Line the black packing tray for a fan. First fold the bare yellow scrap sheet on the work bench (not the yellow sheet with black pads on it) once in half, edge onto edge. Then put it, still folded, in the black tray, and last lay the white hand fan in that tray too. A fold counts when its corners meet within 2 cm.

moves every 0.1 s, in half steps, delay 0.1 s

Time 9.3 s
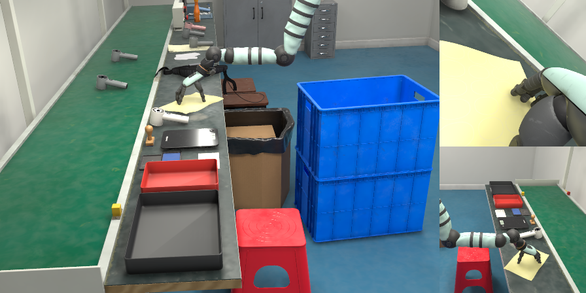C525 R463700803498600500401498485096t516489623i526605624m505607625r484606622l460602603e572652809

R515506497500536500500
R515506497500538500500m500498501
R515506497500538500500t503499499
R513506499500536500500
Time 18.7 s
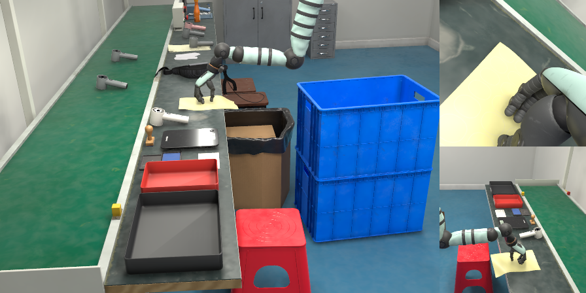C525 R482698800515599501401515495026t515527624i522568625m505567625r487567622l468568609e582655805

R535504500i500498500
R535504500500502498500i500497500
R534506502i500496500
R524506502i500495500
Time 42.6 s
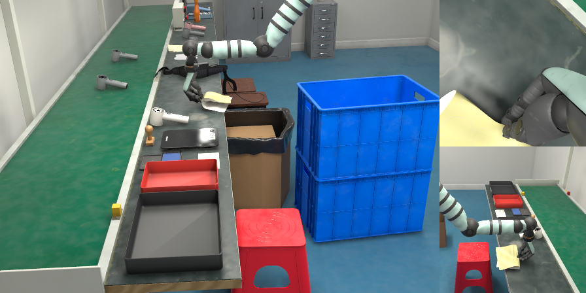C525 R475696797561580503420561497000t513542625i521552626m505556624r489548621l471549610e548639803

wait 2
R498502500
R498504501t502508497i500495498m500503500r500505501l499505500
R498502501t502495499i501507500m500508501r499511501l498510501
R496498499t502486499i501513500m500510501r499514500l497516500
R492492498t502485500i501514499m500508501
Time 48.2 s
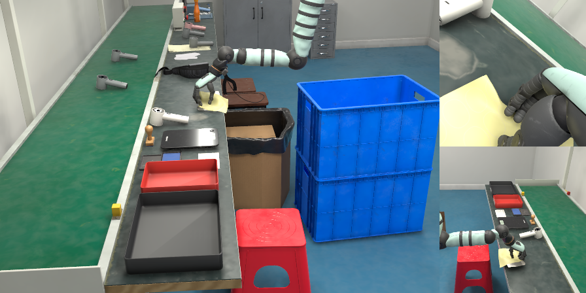C525 R479699793503600496401503486026t515527624i522567626m505567625r487569622l468568610e585655806

R500490500499500504500r500502500
R500476500500500508500r500501500
R502478500501500506500i500499500r500498500
Ri500495499r500497500
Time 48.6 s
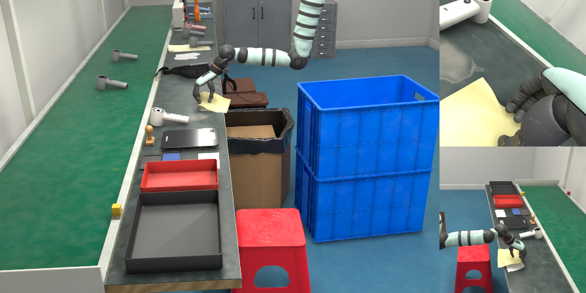C525 R479696793500600496401499486029t515527624i523573626m505567625r487571622l468568610e586655806

Ri499494499r500497500
hold
hold
R502486500501502506500t501498500i500501500m500502500r500502500l500502500
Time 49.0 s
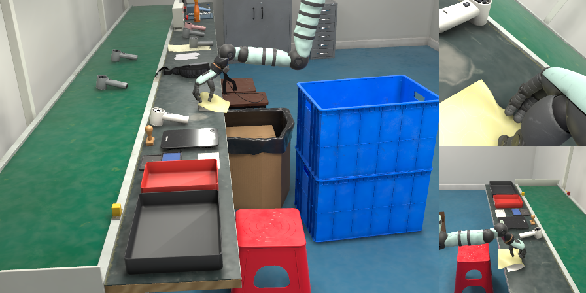C525 R479695793499600496401499486026t514526624i522567625m505567625r487567622l468568610e587655806

R505476503501504513500t501495500i500505500m500505500r500505500l499505500
R509478506502506519500t500492500i501509500m500508500r499508500l498508500
R510484511500508525500t500490500i501510500m500510500r499510500l498510500
R512486511499510529500t500489500i501511500m500511500r499511500l498509500
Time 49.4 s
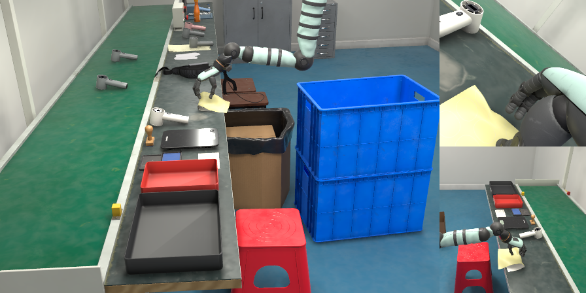C525 R480691794488599497401488489039t515520624i523574625m505574625r487574622l466575610e592656805

R513488513501510529500t500489500i501510500m500511500r499511500l498509500
R509490512502508525500t500489500i501510500m500510500r499510500l498509499
R506492510502506519500
R503494505500504510500l499503499
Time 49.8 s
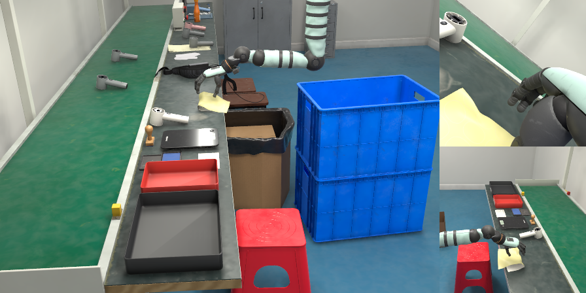C525 R481688797469595499405469496066t515507624i524587625m505588626r486588622l463587609e604657805

Rl500501500
hold
hold
hold
R513514489
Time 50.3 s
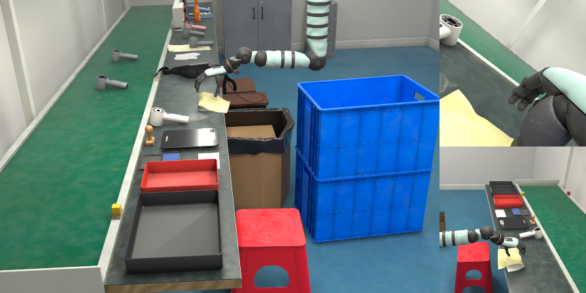C525 R482687797466594499406466497070t515504624i524589625m505589625r485589622l463589609e607657805

R523528481
R522534485
R508530494
R498528500
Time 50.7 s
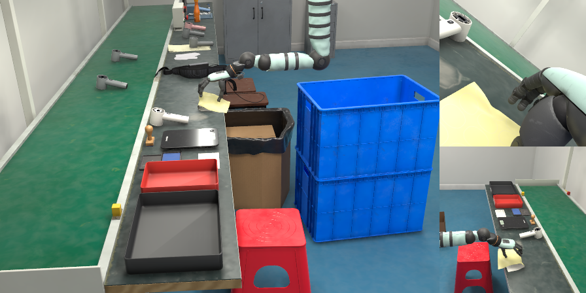C525 R485693794466594499406466497070t515504624i524589625m505589625r485589622l463589609e610657805

R496526501
R490514508
R482514514
R475514517t499503501
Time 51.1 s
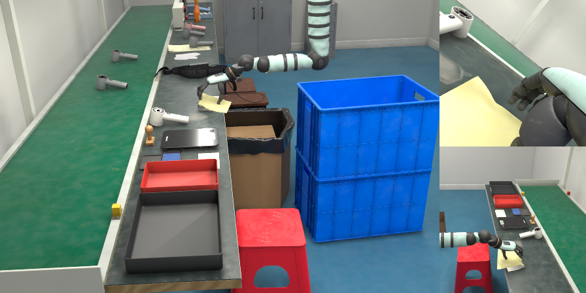C525 R484695795467594499406467497074t517500624i524589625m505589625r485589622l463589609e609657805

R473514518t497507501
R471516520t494511501
R470516522t492515501
R472516522t491517501
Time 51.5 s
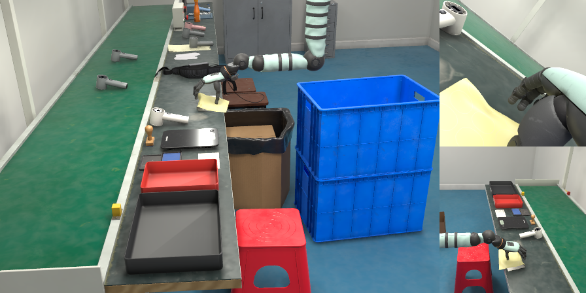C525 R479695797469595498405469497080t520494624i524589625m505589625r485589622l463589609e604657805

R474516523t491519500
R482514516t491520500
Rt492520500
Rt493517499
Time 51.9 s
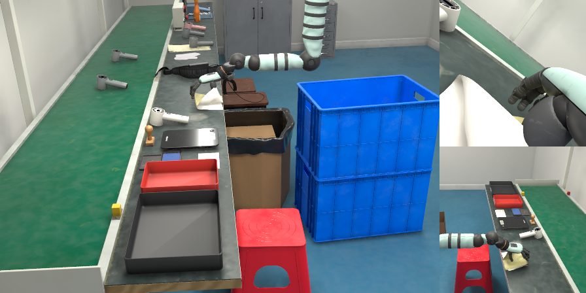C525 R476696800469595498405469497072t515502624i524589625m505589625r485589622l463589609e600657805

Rt495515500
R495510505
Rt499507500
Rt500504500
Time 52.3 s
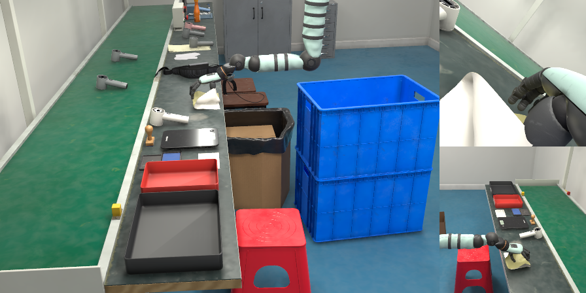C525 R475696800468595499405468497062t510512624i524589625m505589625r485589622l463589609e600657805

Rt501503501
Rt502501501
Rt503500501
Rt503499500
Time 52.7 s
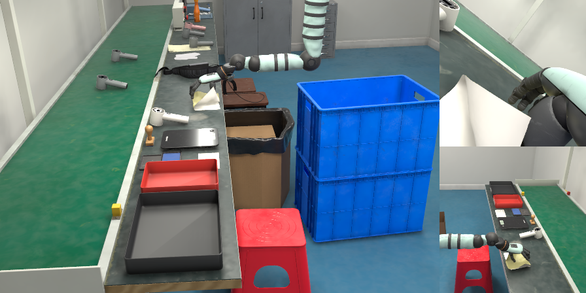C525 R475696800467594499406467497063t512511624i524589625m505589625r485589622l463589609e600657805

R500508500t503498500
R503500497t503497500
R503494495t504497501
R501494496t503496501
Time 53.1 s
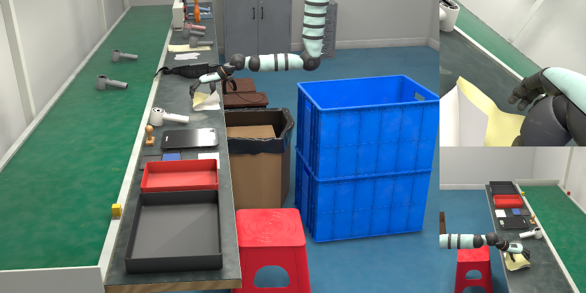C525 R475696800467594499406467497065t514508624i524589625m505589625r485589622l463589609e600657805

R500496500t502497500
Rt501497500
hold
hold
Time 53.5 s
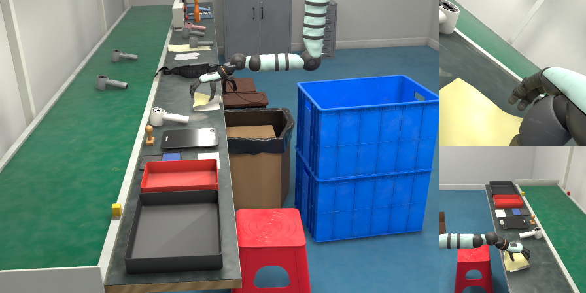C525 R475695800466594499406466497069t516505625i524589625m505589625r485589622l463589609e601657805

Rt499499499
R500498500
R498484500501500494500
R496474499500500490500t499500500
R496480501
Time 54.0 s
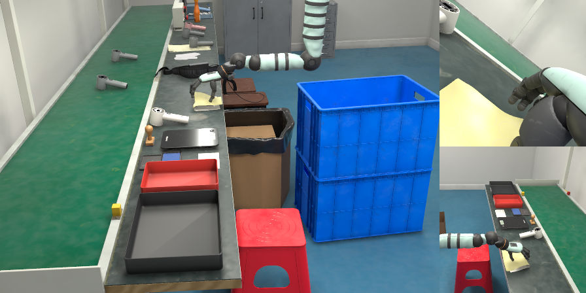C525 R475694800468595499405468497071t516503624i524589625m505589625r485589622l463589609e600657805

hold
Rt500501500
hold
hold
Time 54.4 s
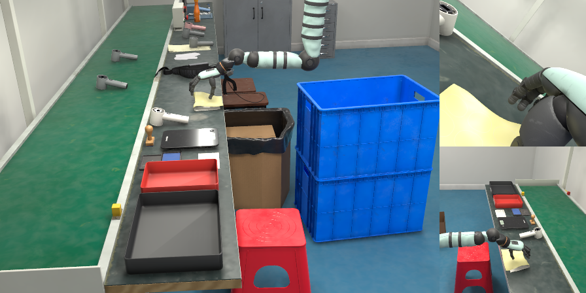C525 R475691800471596499405470497070t515504624i524589625m505589625r485589622l463589609e599657805

hold
R505502497501500506500t500503500i500497500m500498500r500499500l500498500
R509504496499498512500t500506500i499494500m500494500r500495500l501495500
R515506497500496518500t500509500i499491500m500491500r501492500l502492500
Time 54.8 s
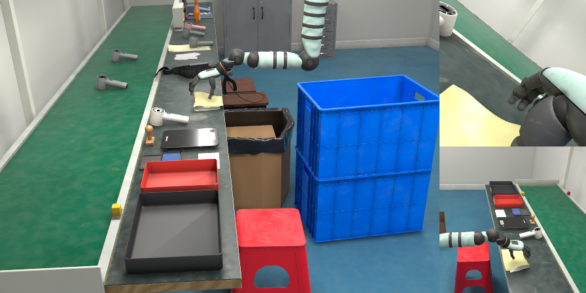C525 R475691800469595499405469497068t515505624i524588625m505589625r485589622l463588609e600657805

R513504499499496522500t500511500i499490500m500490500r501490500l502491500
R513504497498498518500t500511500i499489500m500490500r501489500l502491500
R509504496499498514500t500510500i499490500m500489500r501489500l502491500
R505502497500498508500t500504500i500495500m500495500r500495500l501495500
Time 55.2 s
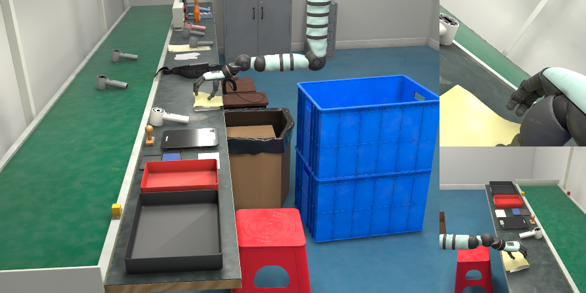C525 R478692799456590498410456495044t515517624i523576625m505577626r486578622l466577609e607657804

Rt500502500i500497500m500496500r500496500l501496500
Rt500499500i500499500m500499500l500498500
Rt500504499i500497499m500498499
Rt500501500i500499500m500499500
R500502500
R498512500t500503500i500499500m500499500
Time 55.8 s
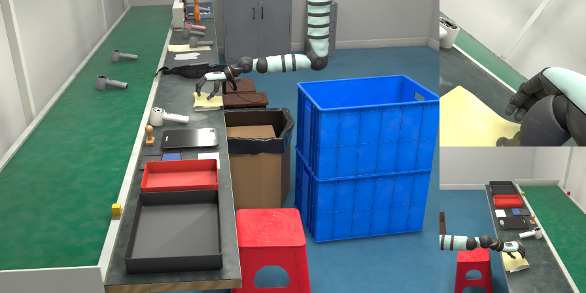C525 R478692799453588497412453494030t515524624i522568625m505569625r487570622l467570609e609657804

R498520501t500501500i500501500m500500499
R496522501i500501500m500501500
R492520500m500501500
R484512498
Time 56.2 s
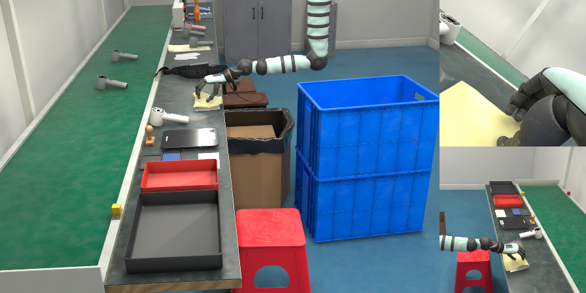C525 R478696799453588497412453494029t515525624i522569625m505569625r487570622l467570609e608657804

R478506497
R474504498
R472504497t500499501
R472504497
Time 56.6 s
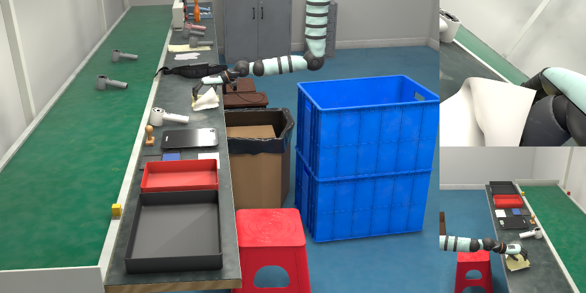C525 R474697799453588497412453494030t515524624i522569625m505570625r487570622l467570609e604657805

R474506498
R484506498
hold
R496508499
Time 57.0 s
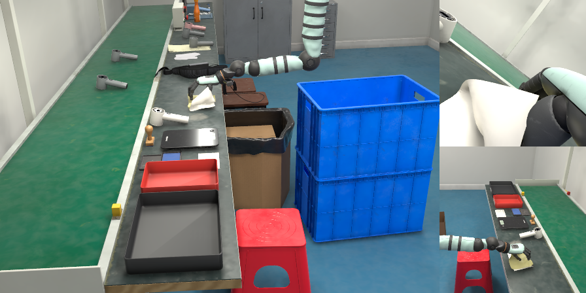C525 R469696798453588497412453494032t515523625i522569625m505570625r487570622l467570609e599657805

Rt500502500
hold
Rt501502500
R498500500
R500494500t501502500
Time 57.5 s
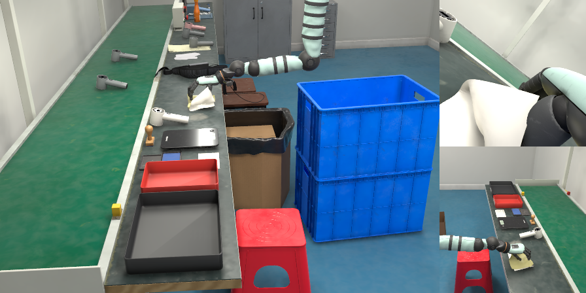C525 R469696798453588497412453494031t515524625i522569625m505570625r487570622l467570609e599657805

R498490500499500494500
R498488500502500484500
R492484500502500474500t500499500
R492486500502500467500
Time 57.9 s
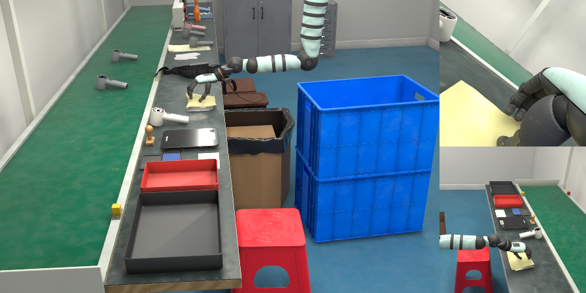C525 R469695798461592498408461494029t515525625i522569625m505570625r487570622l467570609e597657805

R492488500503500470500
R494490501502500476500
R498494500
R500498500501500496500
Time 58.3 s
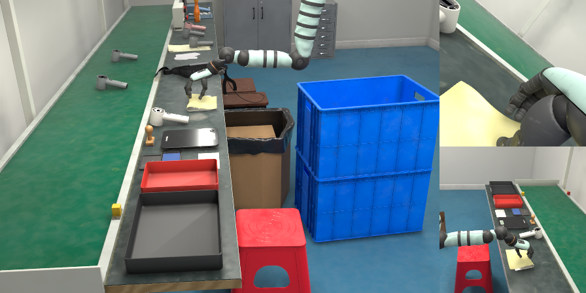C525 R468692798480598499402480494030t515524625i522569625m505570625r487570622l467570609e588656805

hold
hold
hold
hold
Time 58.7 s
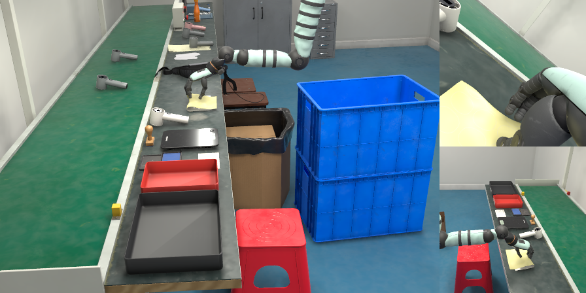C525 R468692798481598499402481493030t515524625i522569625m505570625r487570622l467570609e587656805

R507502504498502491500
R517502508498502481500
R520500509498502475500
R523502507498504473500
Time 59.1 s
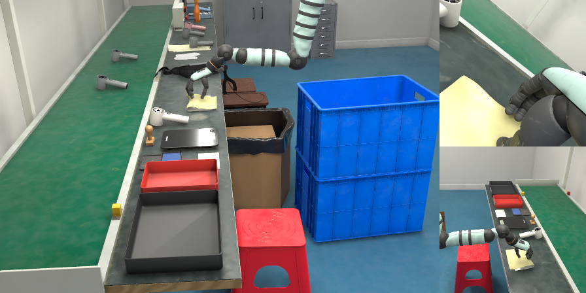C525 R471693799490599498401490495030t515524625i522569625m505570625r487570622l467570609e585655805

R519508509499504477500
R511514507498502483500
R505520503498500489500
R501524502497498493500
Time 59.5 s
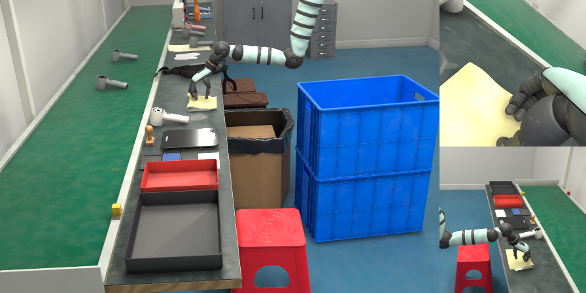C525 R475695801505600497400505497030t515524625i522569625m505570625r487570622l467570609e581654806

R498522501497498495500
R488514505499498496500
R482508506500494498500
R480504508500494500500
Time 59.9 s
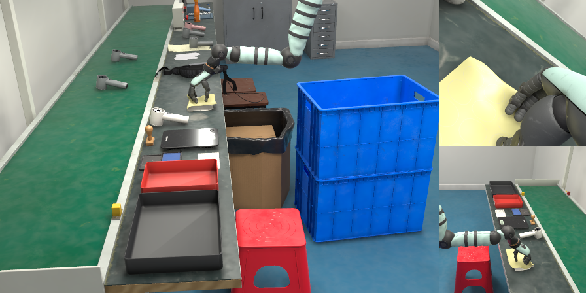C525 R474699801508600496400508495030t515524625i522569625m505569625r487570622l467570609e578654807

R479502509500494500500m500500501
R477502509500494500500
R473500508498494500500i500502501m500503502
R476500507498492500500
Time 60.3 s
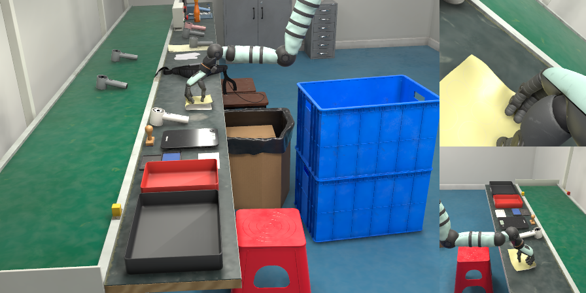C525 R469699803509600496401508490028t515524625i522567625m505566624r487570622l467570609e573652809

R475502509500492500500i500502501m500505502
R478502507500494500500
R485502505i500503501m500506502
Rm500507502
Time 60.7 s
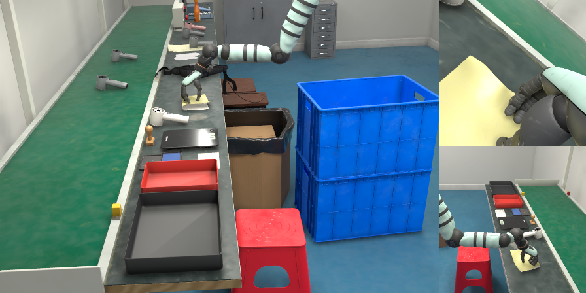C525 R464699804509600496402508485028t515524625i522568626m505567625r487570622l467570609e566649811

Ri500503500m500507501
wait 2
Rm500506502
Ri500502500
R500502498500502500500
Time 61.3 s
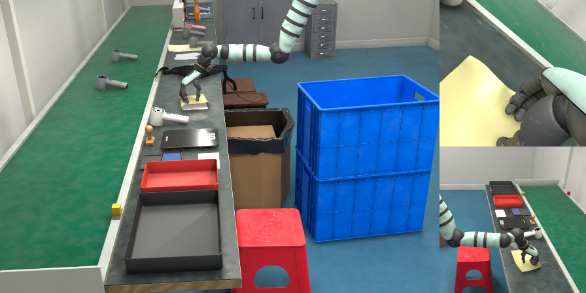C525 R464699805509600496402508485030t515524625i523570625m505569625r487570622l467570609e566649811

R501502496500510500500
R501504496499514504500
R503506497498510516500
R505506497498504524500i500500501
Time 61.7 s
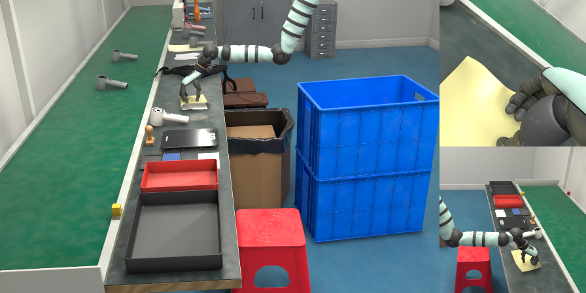C525 R463699804505600495400505491031t515524625i523571625m505570625r487570622l467570609e568650810

R507504497498500524500i500499500m500505502
R504502499500500518500i500498500
Rm500499500
Rt500501500m500496499
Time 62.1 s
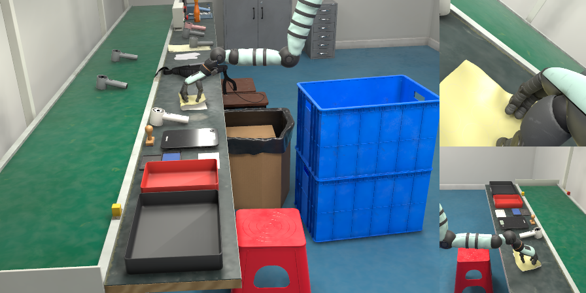C525 R464699804490599495401490492033t515524624i523570626m505574627r487570622l467570609e577653808

Rt500501500m500496499
Rm500497499
Ri500503500m500503499r500503500l499505500
Ri500505501m500505502r500505501
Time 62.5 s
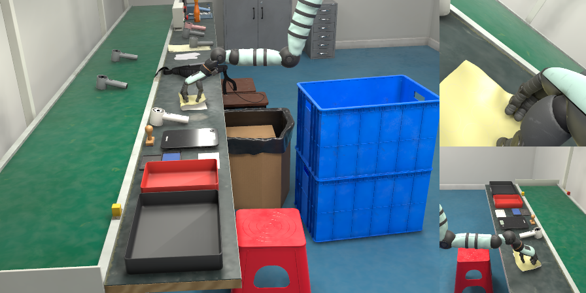C525 R464699804490599495401490492031t515523624i522570626m505570626r487570622l467570609e577653808

Ri500505501m500505502r500505501l499505500
Ri501506501m500505501r500505501l499505500
Ri501506500m500506501r500505501l499505500
Ri501506500m500506501r500505501l499505500
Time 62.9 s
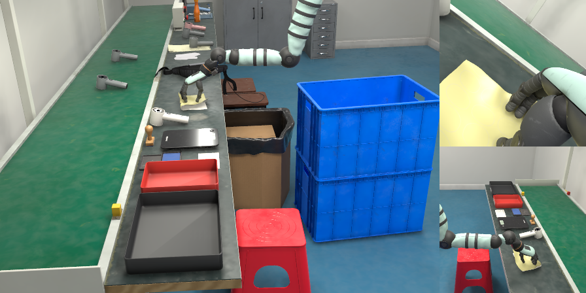C525 R464699804490599495401490492038t515524624i523577627m505577627r487577623l465578610e577653808

Ri501506500m500506501r500506500l499505499
Ri501506500r500506500l499505499
Ri501506500m500506501r500506500l499505499
Ri501505500r499506500l499505499
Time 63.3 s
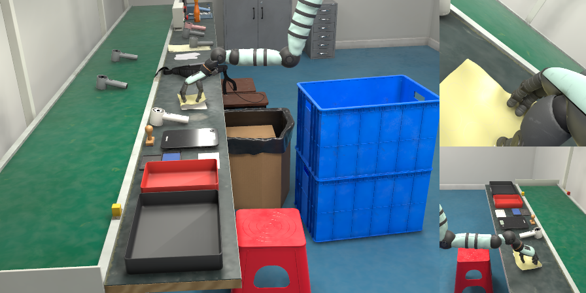C525 R464699804490599495401490492043t515524624i524585627m505580628r486584624l464584609e577653808

Ri500504500r499506500l499504499
Ri500503500m500506501r499506500l499503499
Ri500503500r499506500
Ri500503500m500505500r499506499
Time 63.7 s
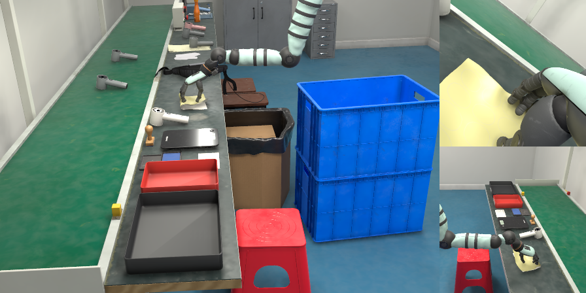C525 R464699804490599495401490492047t515524624i524590627m505582629r485591624l463589607e577653808

Rr499506499
Ri500503500m500505500r499506499
R500504498499500504500m500506500r499506499
R502504499498500508500i500503499r499506499
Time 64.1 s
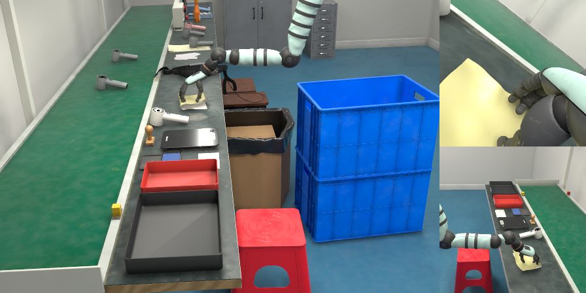C525 R464699804490599495401490492048t515525624i525593627m505583628r485597623l463590607e577653808

R502502499500500510500i500503499m500506500r499506499
Ri500502500m500505500
Ri500499501m500505500r500503499
Ri500500501m500505499
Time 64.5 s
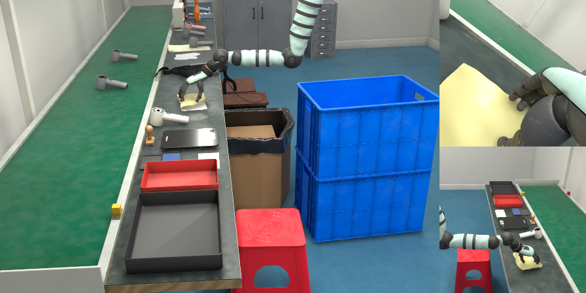C525 R464698804485599494401485492054t515524624i525596626m505591628r484604622l463590607e580654808

Ri500503500r500501500
Ri501506499m500506500r500503499l500498501
Rm500506500l499503499
Rm500506499r500503499l499504499
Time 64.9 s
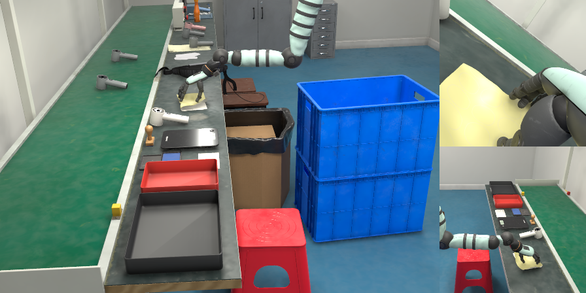C525 R464698804485599494401485492059t515524624i525599626m505597628r484607621l463589608e580654808

Rm500505499r500501500
Rm500506499l499503499
Rm500506499r500501500
Ri500503499m500505499l500502499
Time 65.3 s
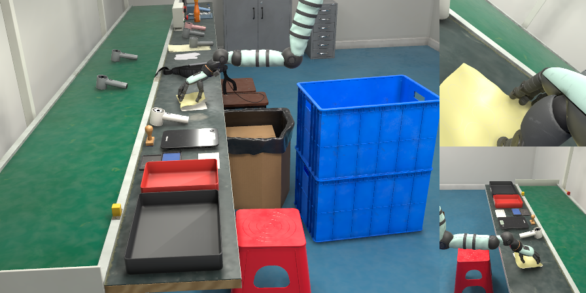C525 R464698804485599494401485492062t515524624i525600626m505603627r484608621l462594606e580654808

Rm500505499
Rm500505499
hold
hold
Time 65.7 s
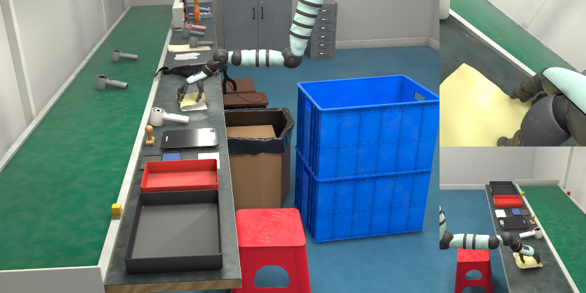C525 R464698804485599494401485492065t515524624i525600626m505609626r484609621l462595605e580654808

R498508500498500491500
R498510500498500481500
R496510499497500479500
R498510500496500481500
